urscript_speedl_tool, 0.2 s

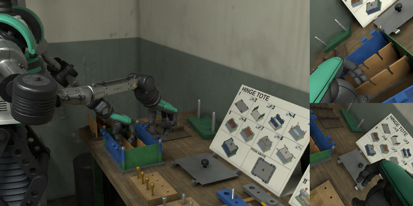R 14 463 1123, 0 100 0, 65 0 76, 31, tips 15 24 124, 24 70 125, 6 70 125, -10 40 66, -22 39 60. L -121 603 1380, 6 100 2, -91 7 -41, 23, tips 15 -28 124, 24 -66 126, 6 -66 125, -10 -41 61, -22 -39 55. Base. Camera 664, 0 31 95, 100 0 0

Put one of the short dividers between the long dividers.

speedl(in_tool([0.000, 0.000, 0.000, 0.00, 0.00, 0.00]), a=5) # right
rq_move(172) # right
set_thumb([0.000, 0.000, 0.000]) # right
set_index([0.000, 0.000, 0.000]) # right
set_middle([0.000, 0.000, 0.000]) # right
set_ring([0.000, 0.000, 0.000]) # right
set_little([0.000, 0.000, 0.000]) # right
speedl(in_tool([0.000, -0.003, -0.038, 0.00, 0.00, 0.00]), a=5) # left
rq_move(193) # left
set_thumb([0.000, 0.000, 0.000]) # left
set_index([0.000, 0.000, 0.000]) # left
set_middle([0.000, 0.000, 0.000]) # left
set_ring([0.000, 0.003, 0.012]) # left
set_little([-0.002, -0.005, 0.003]) # left
set_base([0.000, 0.000, 0.00])
